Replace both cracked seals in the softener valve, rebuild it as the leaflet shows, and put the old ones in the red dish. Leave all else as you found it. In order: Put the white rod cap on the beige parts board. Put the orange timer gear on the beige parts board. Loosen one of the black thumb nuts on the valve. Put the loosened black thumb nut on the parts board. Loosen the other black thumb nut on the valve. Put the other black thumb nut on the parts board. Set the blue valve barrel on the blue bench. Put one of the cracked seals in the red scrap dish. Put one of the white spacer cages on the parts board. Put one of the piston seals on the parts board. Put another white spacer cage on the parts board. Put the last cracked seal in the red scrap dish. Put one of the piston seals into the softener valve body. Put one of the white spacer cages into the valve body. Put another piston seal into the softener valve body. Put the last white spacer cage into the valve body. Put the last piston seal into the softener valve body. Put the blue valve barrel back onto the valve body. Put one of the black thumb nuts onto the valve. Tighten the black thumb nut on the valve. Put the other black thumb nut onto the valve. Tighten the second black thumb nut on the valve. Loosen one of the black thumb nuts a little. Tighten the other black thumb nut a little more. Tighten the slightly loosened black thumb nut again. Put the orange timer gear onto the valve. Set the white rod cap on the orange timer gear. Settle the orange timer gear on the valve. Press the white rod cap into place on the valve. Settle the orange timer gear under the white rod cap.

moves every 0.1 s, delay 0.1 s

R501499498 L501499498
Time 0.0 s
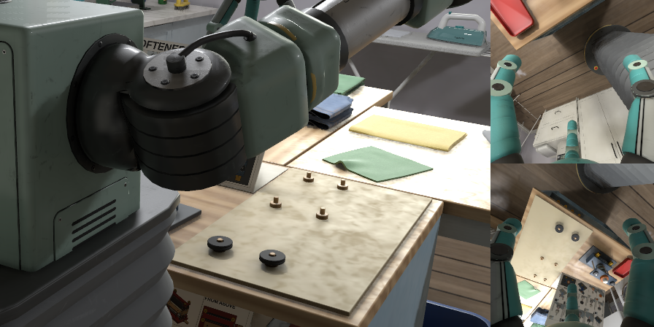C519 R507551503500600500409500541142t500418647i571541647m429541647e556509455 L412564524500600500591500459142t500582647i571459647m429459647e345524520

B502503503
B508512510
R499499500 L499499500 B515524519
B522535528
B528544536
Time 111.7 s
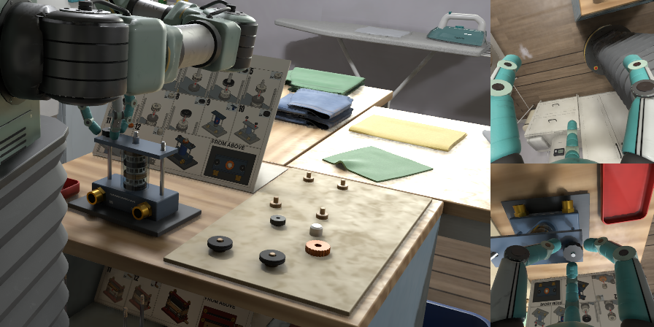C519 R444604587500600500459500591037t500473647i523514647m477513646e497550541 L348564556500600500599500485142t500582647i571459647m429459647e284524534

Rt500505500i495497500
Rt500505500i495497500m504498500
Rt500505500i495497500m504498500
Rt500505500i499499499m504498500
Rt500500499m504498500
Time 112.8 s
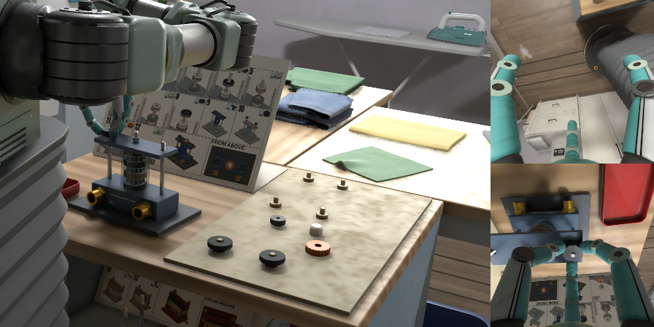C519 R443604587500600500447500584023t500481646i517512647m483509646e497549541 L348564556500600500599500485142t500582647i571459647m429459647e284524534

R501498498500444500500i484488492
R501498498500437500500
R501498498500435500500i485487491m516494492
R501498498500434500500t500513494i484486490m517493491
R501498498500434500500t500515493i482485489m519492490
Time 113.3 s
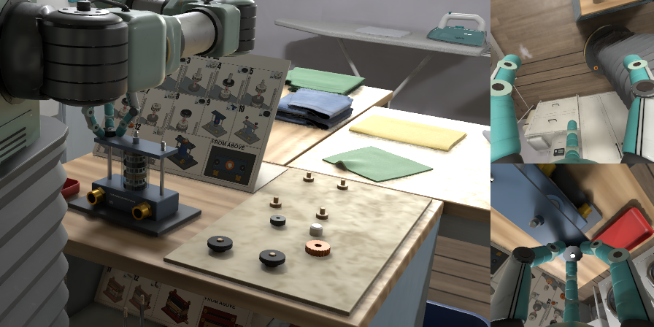C519 R443604587501600500400501506023t500481646i517512647m482509646e497543541 L348564556500600500599500485142t500582647i571459647m429459647e284524534

R501498498500435500500t500516492i480483487m521491488
R501498498500435500500t500517492m522491488
R502498498500435500500
R502498498500434500500
R502498498500434500500
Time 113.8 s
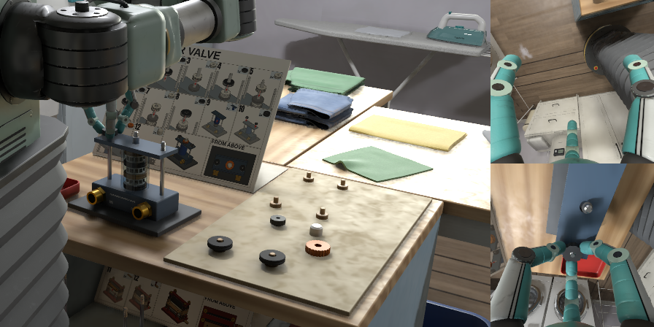C519 R443604587501600500442500418023t500481646i516511647m483509646e496537541 L348564556500600500599500485142t500582647i571459647m429459647e284524534

R502498498500434500500
R502498498500434500500i480482487
R502498498500435500500
R502498498500435500500
R503498498500435500500
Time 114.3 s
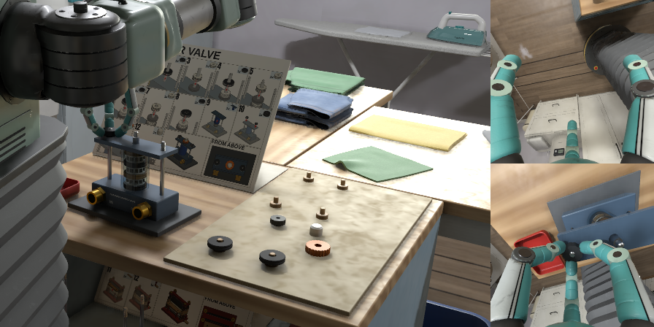C519 R443604587500600500540500408023t500481646i517511647m483509646e496532541 L348564556500600500599500485142t500582647i571459647m429459647e284524534

R502498498500434500500
R502498498500434500500i481483487m522492488
R502497498500434500500
R503497499500434500500
R502497499500434500500
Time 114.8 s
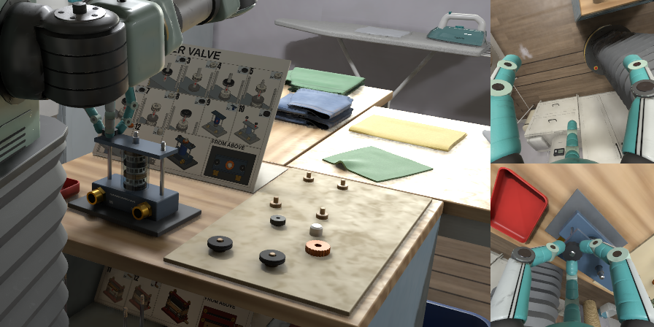C519 R443604587500600500599500486023t500480647i518510647m484509646e495529541 L348564556500600500599500485142t500582647i571459647m429459647e284524534

R502498499500435500500
R502497499500435500500
R502497499500434500500
R501497499500434500500
R501497499500434500500
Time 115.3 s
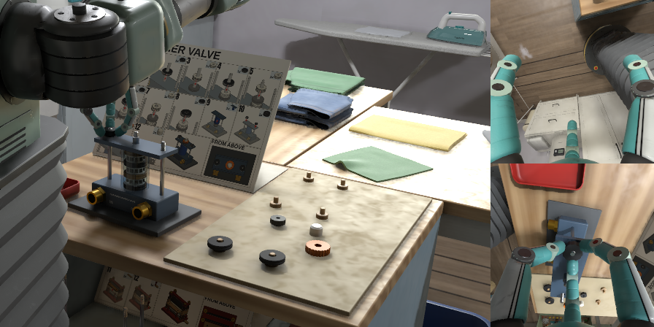C519 R443604587500600500563500577023t500480647i519509647m485509646e494526540 L348564556500600500599500485142t500582647i571459647m429459647e284524534

R501497499500435500500
R500497499500436500500t500518491i478484486m519491489
R500498498500446500500
R500498498500458500500
R500497498500475500500
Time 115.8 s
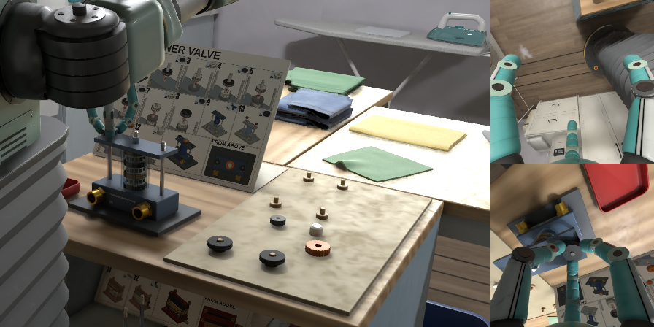C519 R444604587500600500479500598023t500481646i518510647m485510646e493524540 L348564556500600500599500485142t500582647i571459647m429459647e284524534

Rt500513494i485487491m513494493
Rt500515493i482486489m515493492
Rt500516492i480485487m517491490
R501498498t500518491i478484486m519490489
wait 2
Rt500509496i488491494m510495495
Rt500499500i500499500m500499500
Rt500498500i501501500m499501500
Rt500498500i502501500m498501500
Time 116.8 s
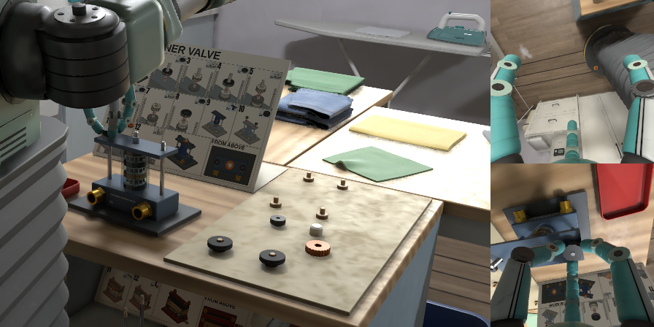C519 R444603587500600500469500595028t500478647i520511648m483511646e493524540 L348564556500600500599500485142t500582647i571459647m429459647e284524534

Rt500497500i503501500m497502500
Rt500496500i504502499m496502500
Ri502502499
hold
hold
Rm499500500
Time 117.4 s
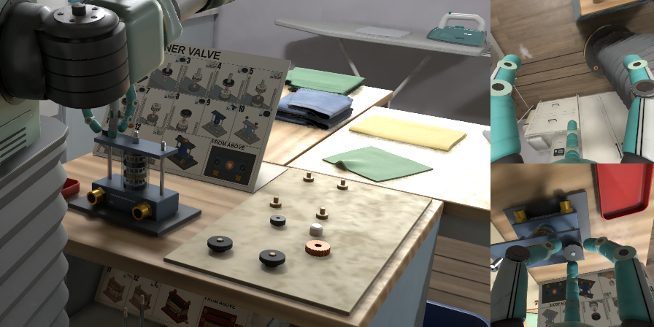C519 R444603587500600500469500595036t500474647i523513647m478513646e493524540 L348564556500600500599500485142t500582647i571459647m429459647e284524534

R500499498501507500500
R500499498501520500500i499500500
R501499498500537500500
R501499498500551500500
R501499499500560500500
R501499499500564500500
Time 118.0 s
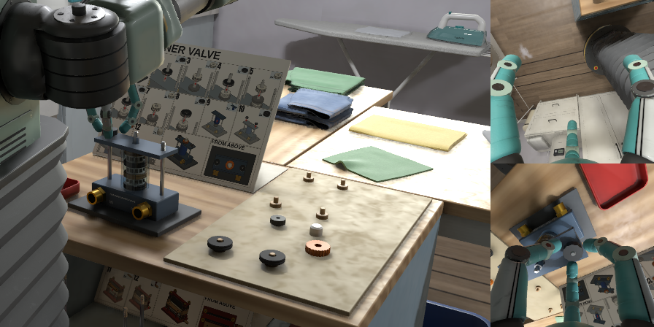C519 R443603587500600500517500599036t500474647i522513647m478513647e493525541 L348564556500600500599500485142t500582647i571459647m429459647e284524534

R501499499500565500500
R501498499501566500500
R501498499501566500500
R501499498501565500500
R501499498500565500500e501511502
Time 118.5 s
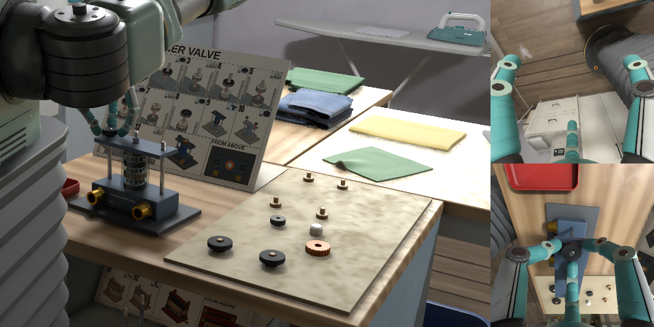C519 R443603587500600500593500538036t500474647i522513647m478513647e494527541 L348564556500600500599500485142t500582647i571459647m429459647e284524534

R500499498500565500500
R501499499500565500500
R500499499501565500500
R501500498501565500500
R501499498501565500500
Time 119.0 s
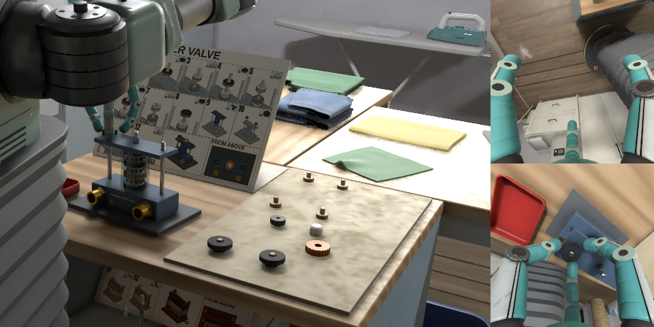C519 R443604587500600500581500441036t500474647i522513647m478513647e495531541 L348564556500600500599500485142t500582647i571459647m429459647e284523534

R501499498500566500500
R500499498500566500500
R500499498500565500500
R501499499501565500500
R501499498500565500500
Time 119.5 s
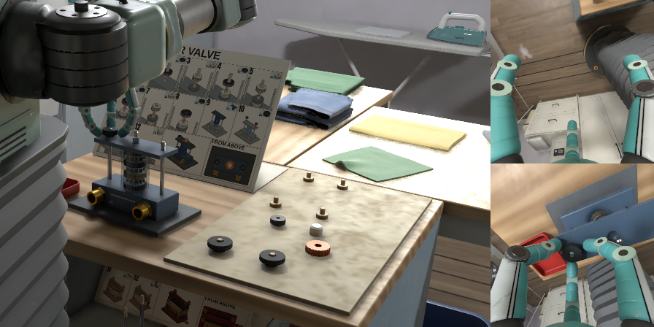C519 R443604587500600500493500400036t500474647i522513647m478513647e496535541 L348564556500600500599500485142t500582647i571459647m429459647e284523534

R501499498500565500500
R501499498500565500500
R501499498500565500500
R501499498501565500500
R501499499501565500500
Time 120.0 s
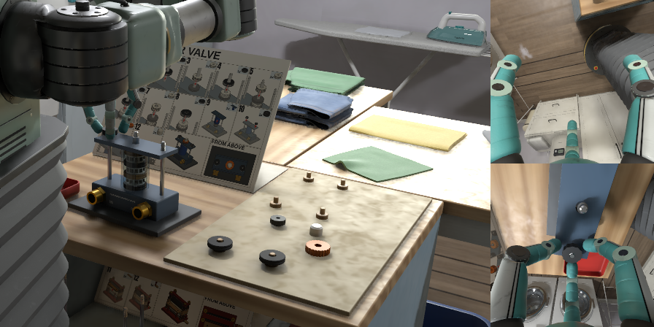C519 R443604587500600500411500454036t500474647i522513647m478513647e497539541 L348564556500600500599500485142t500582647i571459647m429459647e284523534

R500499499500565500500
R500499499500566500500
R500499498500566500500
R501499498501565500500
R501499499501559500500e498516501
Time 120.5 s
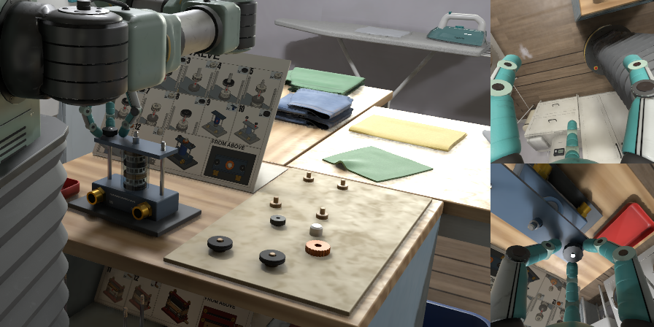C519 R443604587501600500414500552036t500474647i522513647m478513647e497545541 L348564556500600500599500485142t500582647i571459647m429459647e284523534

R501499499500548500500
R501500499500533500500
hold
hold
hold
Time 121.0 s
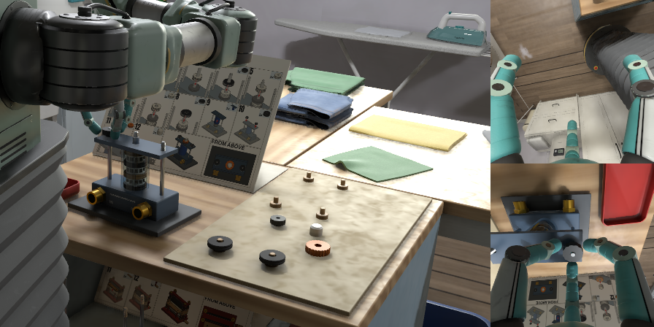C519 R443604587501600500456500590036t500474647i522513647m478513647e497549541 L348564556500600500599500485142t500582647i571459647m429459647e284524534

R501499498500500500500
hold
Rt500505500i496497500m504498500
hold
Rt500505500i496497500m504498500
Rt500505500i500500499m504498500
Rt500503500m504498500
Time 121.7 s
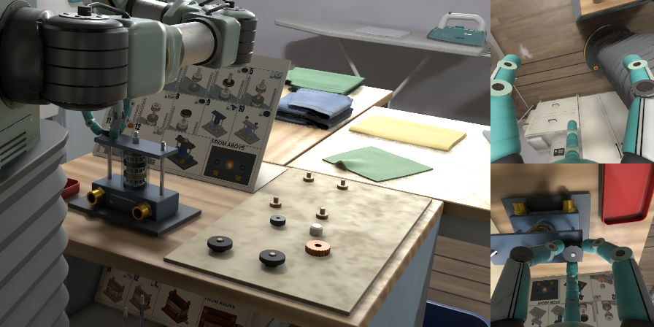C519 R443604587501600500456500590027t500479647i520512647m482511647e497549541 L348564556500600500599500485142t500582647i571459647m429459647e284524534

Rt500501499i498499499m501500499
Rt500507497i489494496m508495496
Rt500512494i483490492m514491492
R501498499500493500500t500513494i483490492m515491492
R501497499500480500500
R501497499500464501500t500513494i484489492
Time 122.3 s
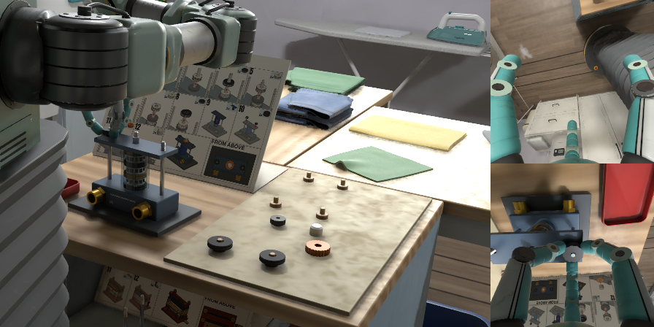C519 R443604587501600500449501586024t500481646i518512646m484509646e497548541 L348564556500600500599500485142t500582647i571459647m429459647e284524534

R501497499500450501500m515492492
R501498498500441500500m516492492
R501497498500436500500t500514494i483488491m516492491
R501497498500435500500t500514493i482487490m518491490
R501497498500435500500t500516492i480486488m520490488
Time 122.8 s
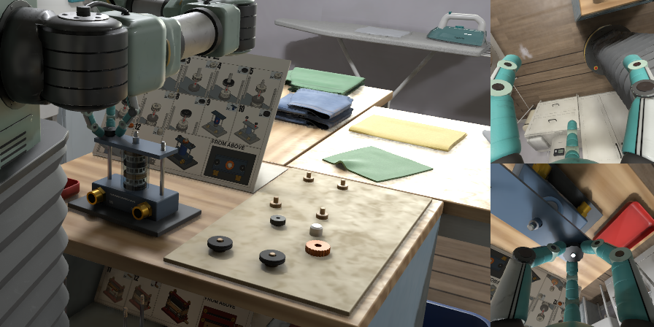C519 R443604587500600500401500515023t500482646i518512646m483509646e497542541 L348564556500600500599500485142t500582647i571459647m429459647e284524534

R501497498500436500500i479485488m521489488
R501497497500436500500t500516492
R501497497500436500500
R502497497500435500500
R502497497500435500500
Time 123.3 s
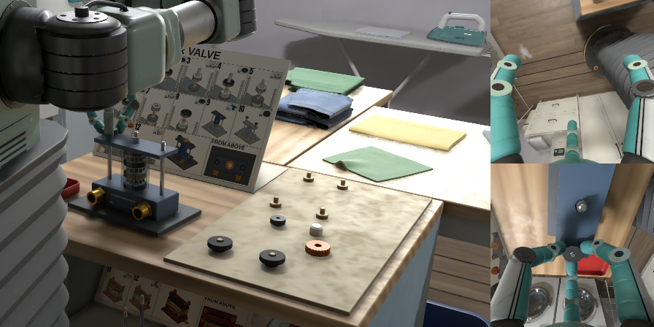C519 R443604587500600500434500424023t500482646i517512646m483509646e496537541 L348564556500600500599500485142t500582647i571459647m429459647e284524534

R502497498500435500500
R502497498500436500500i481485488m523491487
R502497498500436500500
R502497498500436500500
R502497498500435500500
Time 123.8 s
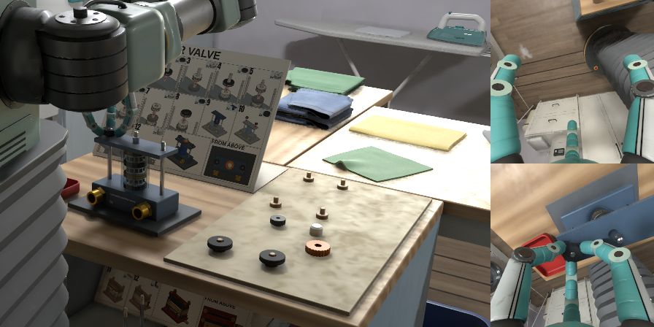C519 R443604587500600500529500404023t500481646i517511646m483509646e496533541 L348564556500600500599500485142t500582647i571459647m429459647e284524534

R502496498500435500500
R503496498500436500500
R503496499500436500500i482484488m523492488
R503496499500436500500
R502496499500435500500
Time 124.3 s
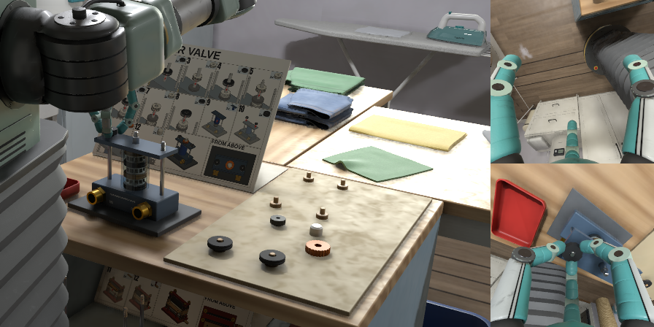C519 R443604587500600499596500473023t500481646i518510646m484509646e495529540 L348564556500600500599500485142t500582647i571459647m429459647e284524534

R502496499501435500500
R502496500501435500500t500518491i480487488m521492488
R502496500500436500500
R502496500500436500500
R502496500500436500500
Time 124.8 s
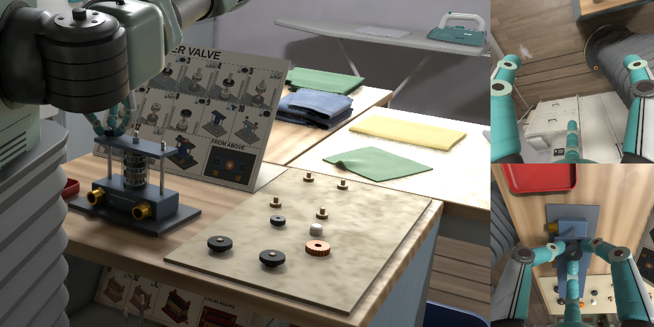C519 R443604587500600499575500567023t500480647i519510647m485509646e494526540 L348564556500600500599500485142t500582647i571459647m429459647e284524534

R501496499501435500500
R501496499500435500500m519490488
R501496499500441500500
R500496499500452500500
R500496498500468500500
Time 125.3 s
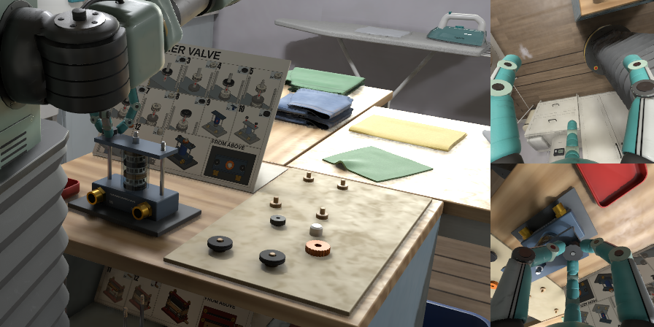C519 R444604587500600500491500600023t500481646i519510647m485509646e493525540 L348564556500600500599500485142t500582647i571459647m429459647e284524534

R500496498500483500500
hold
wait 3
Rt500509496i489493495m510494495
Rt500501500i499500500m501500500
Rt500499500i501501500m499501500
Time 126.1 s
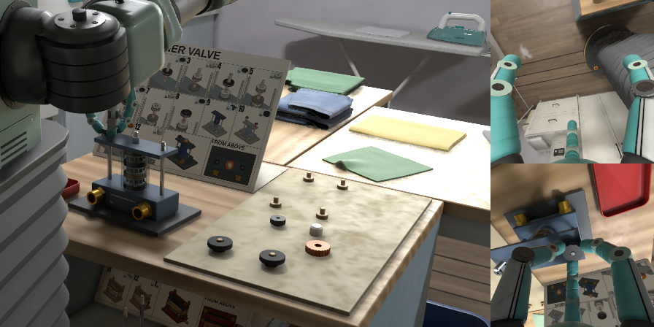C519 R444603587500600500476500597025t500480647i520511647m484510646e493524540 L348564556500600500599500485142t500582647i571459647m429459647e284524534

Rt500497500i502501500m498501500
Rt500497499i503501499m498501499
Rt500496499i503501499m497501499
Ri502501500
Rt500498500m498501500
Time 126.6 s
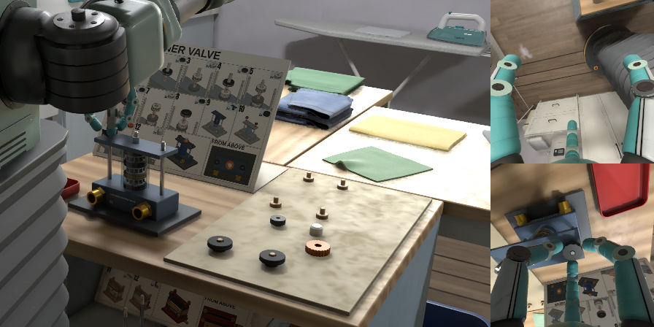C519 R443603587500600500476500597033t500475646i523512646m480512646e492524540 L348564556500600500599500485142t500582647i571459647m429459647e284524534

R501500498500507500500m498501500
R501500498500520500500i499500500m498501501
R501499498501537500500
R501499498501551500500
R501499498501559500500
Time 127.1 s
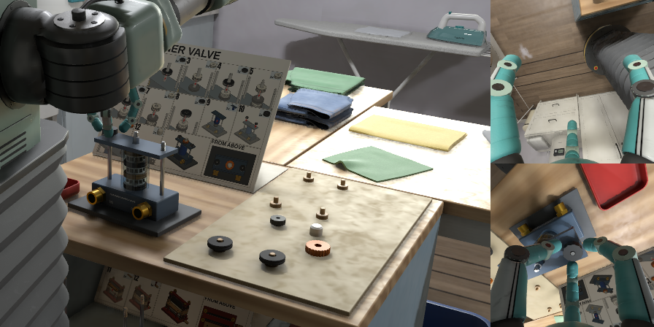C519 R443603587501600500514500599035t500474646i523513647m478513647e493525540 L348564556500600500599500485142t500582647i571459647m429459647e284524534

R501499498500563500500
R501499499500564500500
R501499499500565500500
R501499498501565500500
R501499498501565500500
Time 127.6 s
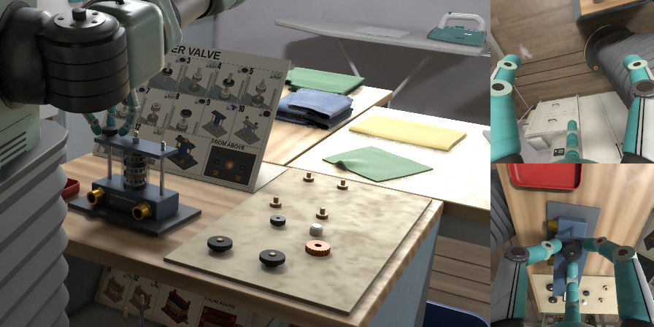C519 R443603587501600500591500542035t500474646i523513647m478513647e493527540 L348564556500600500599500485142t500582647i571459647m429459647e284524534

R501499499501564500500
R501499499500564501500
R501499499500564500500e502512501
R501499499500565500500
R500499498501565500500
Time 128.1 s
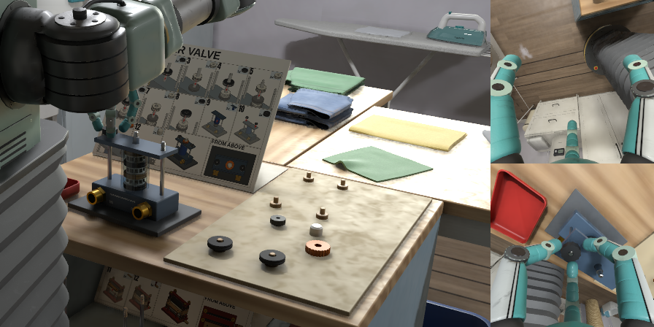C519 R443603587500600499584499446035t500474646i523513647m478513647e495530541 L348564556500600500599500485142t500582647i571459647m429459647e284524534

R500498498501565500500
R500499498500564500500
R501498499500564500500
R501499499500564500500
R501499498500565500500
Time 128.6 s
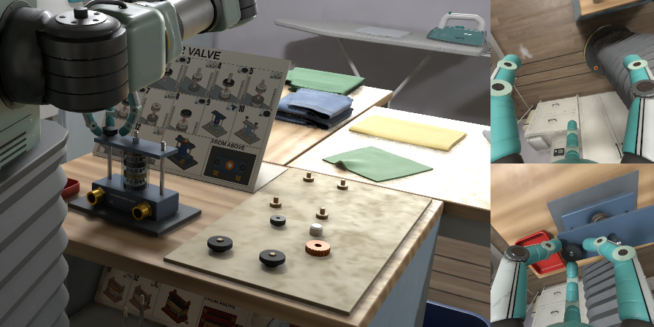C519 R443603587500600500500500400035t500474646i523513647m478513647e496534541 L348564556500600500599500485142t500582647i571459647m429459647e284524534

R501500498500565500500
R501499499500564500500
R501499499500564500500
R500499499500564500500
R500499498500565500500
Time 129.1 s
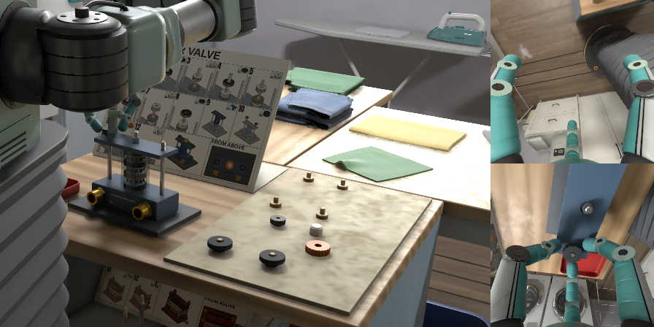C519 R443603587500600500415500447035t500474646i523513647m478513647e497538541 L348564556500600500599500485142t500582647i571459647m429459647e284524534

R501500498500565500500
R501499498501565500500
R501499498500564500500
R500499499500564500500
R500499499500564500500
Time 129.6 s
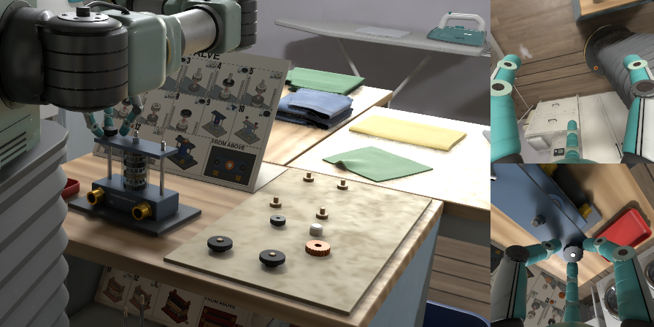C519 R443603587500600500410500543035t500474646i523513647m478513647e497543541 L348564556500600500599500485142t500582647i571459647m429459647e284524534

R500499499500558500500
R501499498500548500500
R502499498500532500500
R501499498500517500500
hold
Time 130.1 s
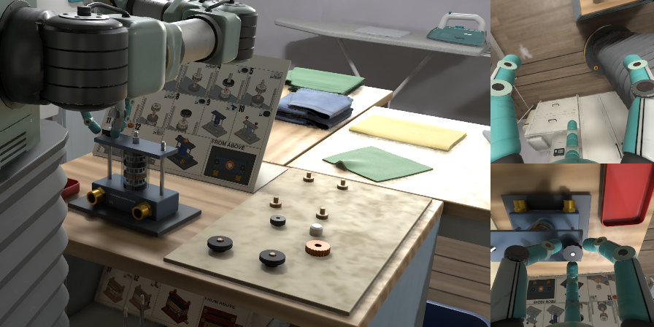C519 R444603587500600500456500590035t500474646i523513647m478513647e497547541 L348564556500600500599500485142t500582647i571459647m429459647e284524534

hold
R501499499
hold
Rt500504501i495498500m505497500
hold
Rt500505500i495498500m505497500
Rt500506500i499500500m505497500
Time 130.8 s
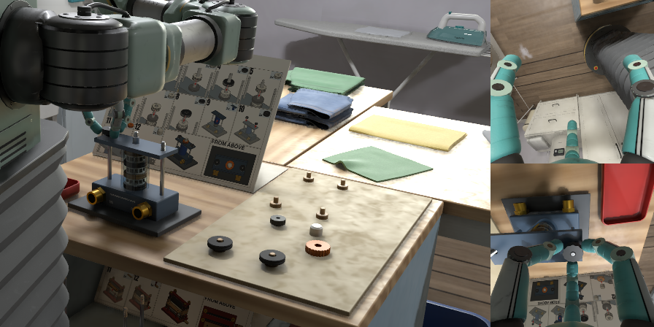C519 R443604587500600500457500590028t500478647i520511647m482511647e497547541 L348564556500600500599500485142t500582647i571459647m429459647e284524534

Rt500506500m501499500
Rt500504498i493496497m506497497
Rt500509495i485491493m513492493
Rt500512493i481489490m517490490
R501498499500493500500m516491491
R501498499501480500500
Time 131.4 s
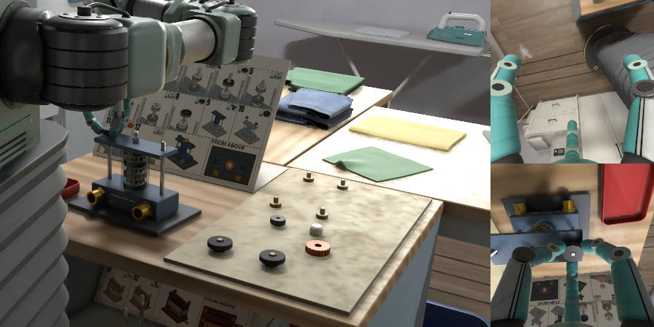C519 R443604587500600500456500590024t500481646i519510647m483509646e497547541 L348564556500600500599500485142t500582647i571459647m429459647e284524534

R501498499501464500500m517492491
R501498499500449500500t500513494
R501497499500440500500i481489490m519491490
R501498498500437500500t500514493i480489489
R501498498500436500500i479488488m520490488
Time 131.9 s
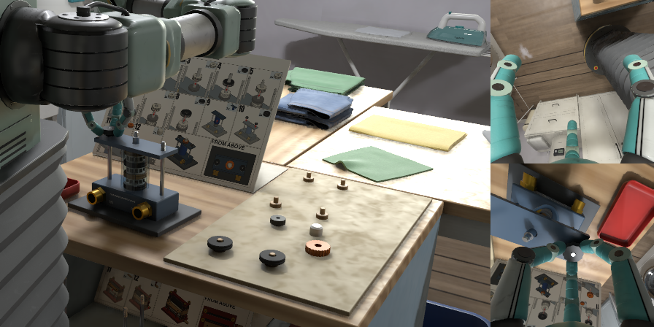C519 R443604587500600500410500543023t500481646i518510647m483509646e497543541 L348564556500600500599500485142t500582647i571459647m429459647e284524534

R501498498500436500500t500516492i477487487m522489487
R501497498500435500500
R501497498500435500500m523490487
R501497498500435500500i478487487
R501497498500436500500
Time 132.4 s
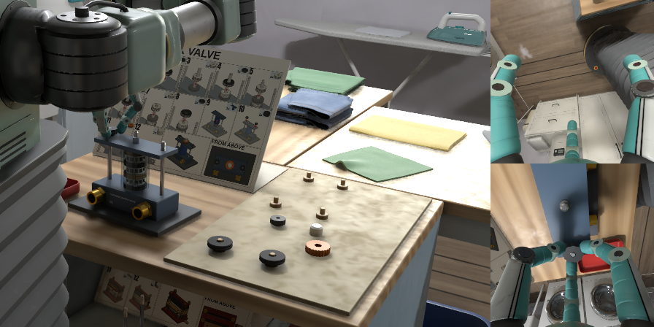C519 R443604587500600500415500447023t500482646i518511646m483509646e496537541 L348564556500600500599500485142t500582647i571459647m429459647e284524534

R501497498500436500500
R502497498500436500500
R502497497500436500500
R502497497500436500500
R502497498500435500500
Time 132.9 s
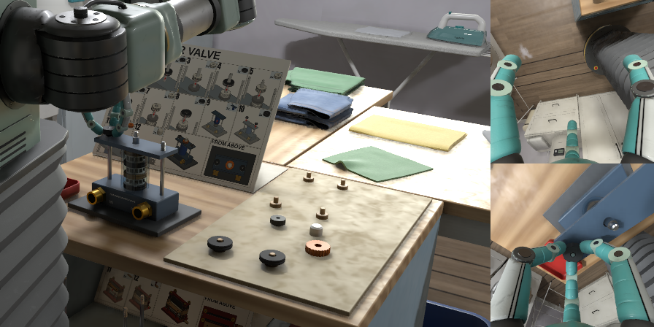C519 R443604587500600500499500400023t500481646i517510646m483509646e495533541 L348564556500600500599500485142t500582647i571459647m429459647e284524534

R503497498500435500500m524492486
R503497498500435500500
R503497498501436500500
R503497498500436500500
R503496499500436500500
